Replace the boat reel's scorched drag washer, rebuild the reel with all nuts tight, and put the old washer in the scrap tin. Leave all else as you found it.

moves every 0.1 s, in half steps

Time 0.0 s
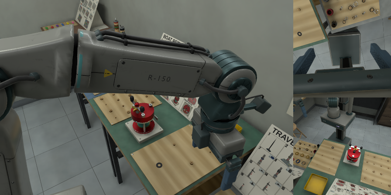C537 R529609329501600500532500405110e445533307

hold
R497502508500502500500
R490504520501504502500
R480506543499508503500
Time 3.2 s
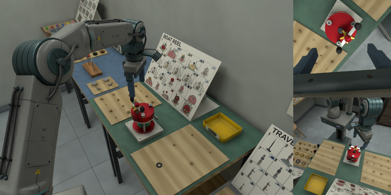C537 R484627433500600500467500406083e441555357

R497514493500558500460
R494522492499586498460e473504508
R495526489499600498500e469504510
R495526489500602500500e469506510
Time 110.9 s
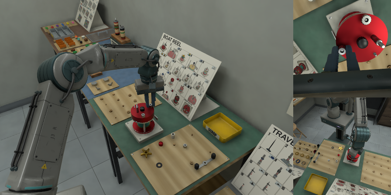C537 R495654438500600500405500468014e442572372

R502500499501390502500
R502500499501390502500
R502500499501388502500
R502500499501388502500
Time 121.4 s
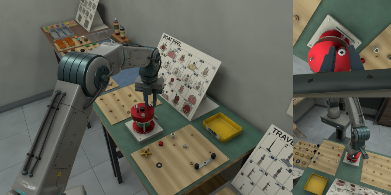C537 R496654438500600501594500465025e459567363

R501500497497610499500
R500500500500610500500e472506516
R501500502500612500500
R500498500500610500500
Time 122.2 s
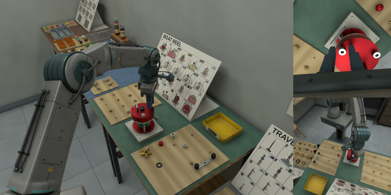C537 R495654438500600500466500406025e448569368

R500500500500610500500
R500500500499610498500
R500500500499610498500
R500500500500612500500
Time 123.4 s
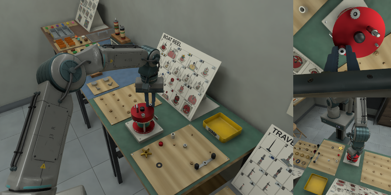C537 R495654438499600500400499507014e441573373

hold
R502498499499492498500
R502498499500456500500
R500500500500416500500
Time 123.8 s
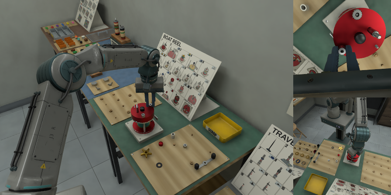C537 R495654438500600500400500495014e441572372

R500500500500394500500
R500500500501390502500
R500500500501390502500
R502500499501388502500
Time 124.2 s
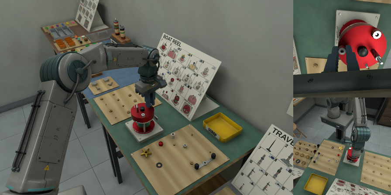C537 R495654438500600500431500427014e446570370

R502500499501388502500
R502500499501390502500
R502500499501390502500e520494491
R502500499501388502500
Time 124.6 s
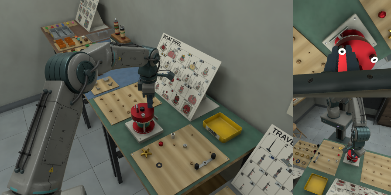C537 R495654438500600500503500400014e451568367

R502500499501388502500
R503500501501390502500
R503500501501390502500
R501500502501390502500
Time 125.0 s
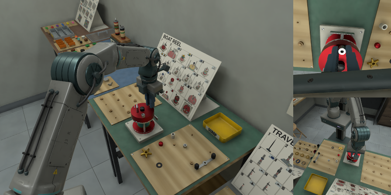C537 R495654438500600500573500431014e456567365

R501500502501388502500
R501500502503388501500
R501500502503390501500
R501500502501390502500
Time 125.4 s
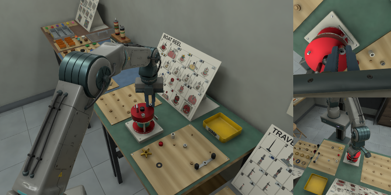C537 R495654438500600500600500503014e461567362

R501500502501390502500
R501500502501388502500
R501500502501388502500e520502491
R501500502501390502500
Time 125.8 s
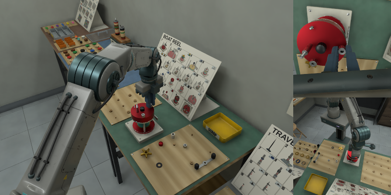C537 R496654438500600500568500573014e466567360

R500500500501390502500
R498500501501388502500
R498500501501388502500
R498500501499390503500
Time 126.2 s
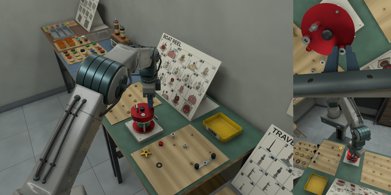C537 R496654438501600500497500600014e471568358

R498500501499390503500
R498500501501396502500
R500500500501432502500
hold
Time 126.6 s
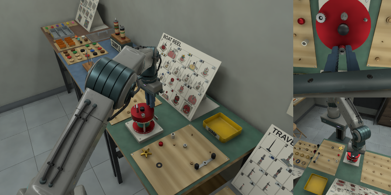C537 R496654438501600500435500576014e475570356

hold
hold
R499500498500544500514
R497500499500588500511
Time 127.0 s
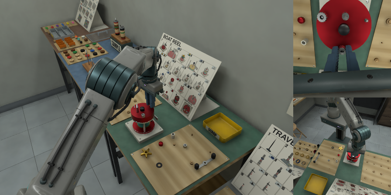C537 R496654438500600500442500581014e475569357

R497500499500610500500
R500498500500610500500
R502500499500610500500
R502500499499610498500
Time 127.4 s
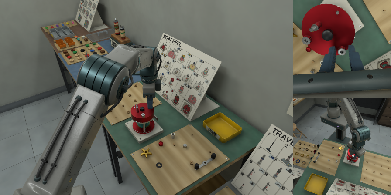C537 R495654438499600500515500599025e470568358

R500500500499612498500
R500498500499612498500e468494513
R500498500500610500500
R500500500500610500500
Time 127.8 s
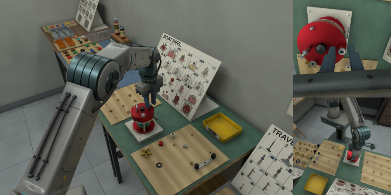C537 R495653438500600500581500559025e464567361

R502500499500610500500
R499500498499610498500
R499500498499610498500
R500500500500612500500
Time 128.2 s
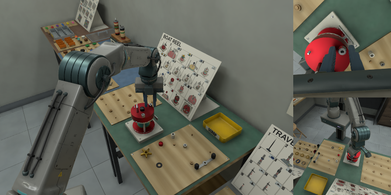C537 R495654438500600500599500485025e459566363

R502500499500612500500
R500500500498610501500
R497500499498610501500
R500500500499610498500e469506515
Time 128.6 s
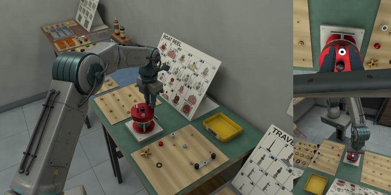C537 R495654438499600500559500419025e455567365

R502500499499612498500
R500500500499610498500
R500500500500610500500
R499498498500610500500
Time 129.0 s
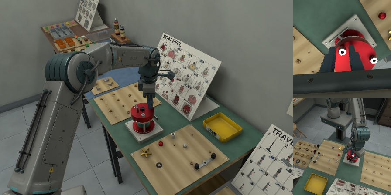C537 R495654438500600500485500401025e449568368

R500498500500612500500
R502500499499604498500
R500500500499568498500
hold
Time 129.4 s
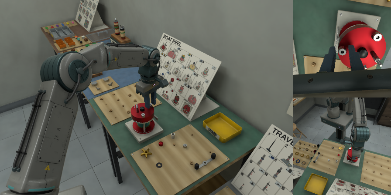C537 R495654438500600500426500432025e445570370

hold
R502500499
hold
hold
R500500500500500500475
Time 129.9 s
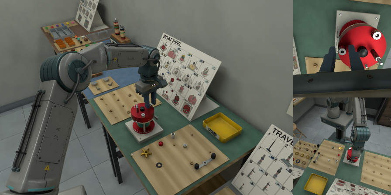C537 R495654438500600500425500434022e445570370

hold
hold
hold
R500500500500478500500
R499500498501436502500
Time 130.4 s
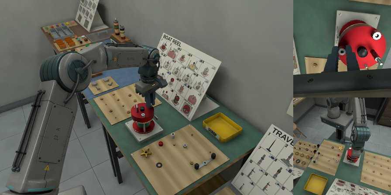C537 R495654438500600500428500430014e446570370

R499500498501404502500
R499500498501394502500e517492490
R499500498500392500500
R499500498500392500500
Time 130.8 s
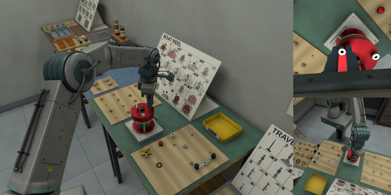C537 R495654438500600500491500400014e449568367

R499500498499392503500
R499500498499392503500
R499500498501392502500
R499500498500392500500
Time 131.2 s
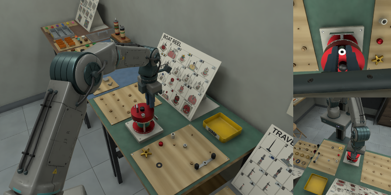C537 R495654438500600500563500422014e455567365

R499500498500392500500
R499500498501392502500
R499500498501392502500
R499500498500392500500
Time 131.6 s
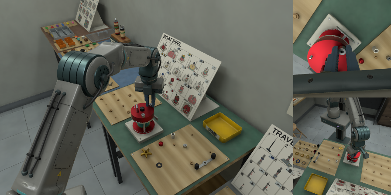C537 R495653438500600501599500487014e460566362

R499500498498392501500
R499500498498392501500
R499500498501392502500e519502493
R499500498501392502500
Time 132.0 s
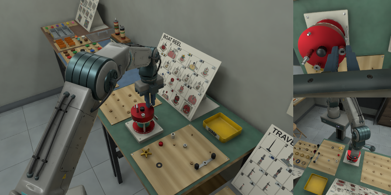C537 R496653438500600500580500560014e464566360

R499500498499392503500
R499500498499392503500
R499498498501392502500
R500496500500392500500
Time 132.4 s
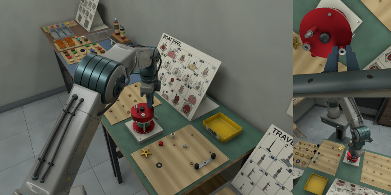C537 R495653438500600500517500599014e469568358

R500494500500392500500
R500492500501392502500
R500490500501392502500
R499490498501392502500
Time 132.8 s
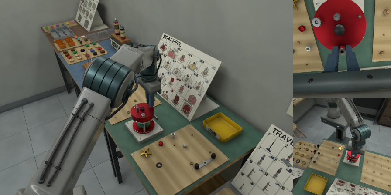C537 R496652438500600500443500582014e474569356

R500492500500416500500
R500494500500456500500
hold
hold
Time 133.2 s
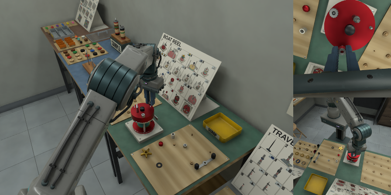C537 R496651438500600500417500555014e476570355

hold
R511492495500520500500
R523486489500542500500
R542494480500572500500
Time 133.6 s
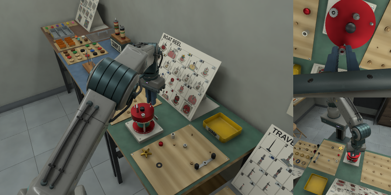C537 R498649437500600500425500566014e476569355

R557512475500596500500
R565530474500610500500
R566540471499612498500
R566544471499612498500
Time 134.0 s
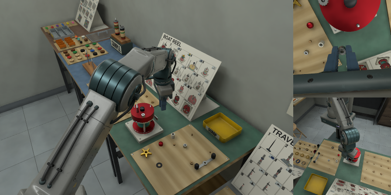C537 R510654432500600500488500599014e478570354

R564546472499614498500
R564546472499612498500
R562546473499608498500e507522514
R555542476500594500500
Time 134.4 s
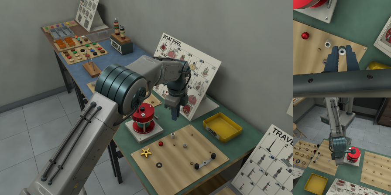C537 R523664426500600500562500579014e480574356

R544540481500576500500
R531538485499554498500
R518538491499534498500
R507540497500516500500
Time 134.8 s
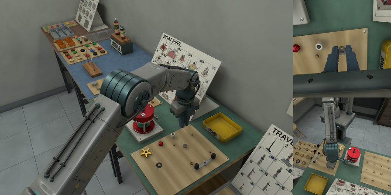C537 R530672423500600500589500546014e482578358

R504542498500506500500
R502538499
R499530498
R497520499
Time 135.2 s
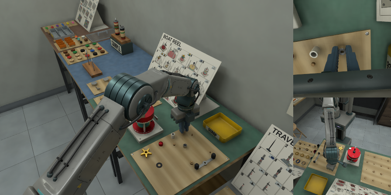C537 R530680423500600500590500544014e484582359

R500514500
hold
hold
R500502500500500500514
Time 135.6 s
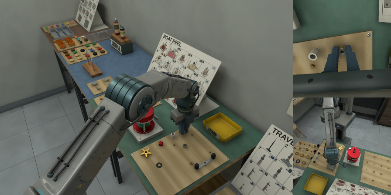C537 R530681423500600500590500544014e484583360

R500500500500500500511
R500498500
R500494500
R500488500
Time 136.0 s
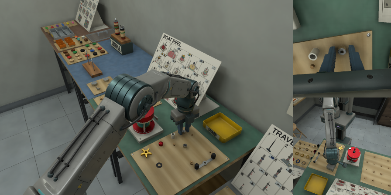C537 R530681423500600500590500544025e484582360

R500482500
R500472500
R499466498500504500500
R491458500500526500500
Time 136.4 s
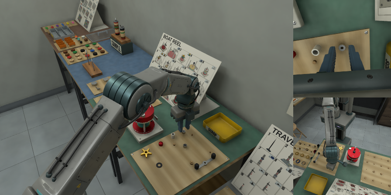C537 R530676423500600500590500543025e483580359

R479452499500552500500
R467452500500578500500
R462458498500596500500
R458464500499604498500
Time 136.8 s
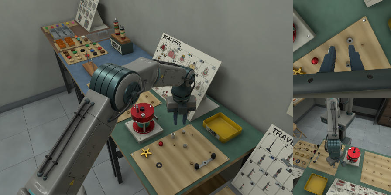C537 R525666423500600500600500495025e476572358

R458466500499606498500
R456466501498606501500
R457466498498608501500
R458468500500608500500e443476510
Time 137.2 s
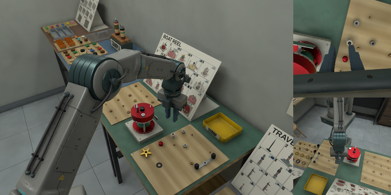C537 R516660423500600500569500428025e465566359

R457468498499606498500
R458468500500606500500
R460468499498606501500
R460468499500606500500
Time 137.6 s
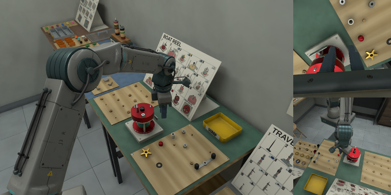C537 R507653423500600500501500400025e454562360

R455468499499606498500
R455468499500608500500
R458468500498608501500
R460468499498606501500
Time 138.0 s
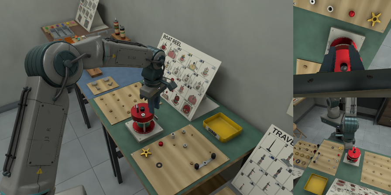C537 R498647423500600500432500427025e444558360

R458468500499604498500
R460474499499600498500e447494501
R462484500500592500500e452500505
R473498499500572500500
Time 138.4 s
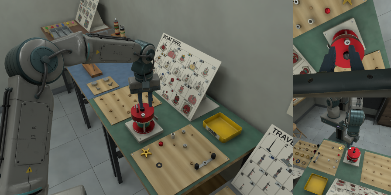C537 R490641423500600500401500488025e433557360

R482510500500548500500
R493532499498524501500
R497548499
R499550498
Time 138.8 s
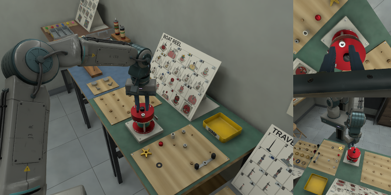C537 R488647423500600500401500511025e431559362

R499542498
R500530500
R502522499
R500512500
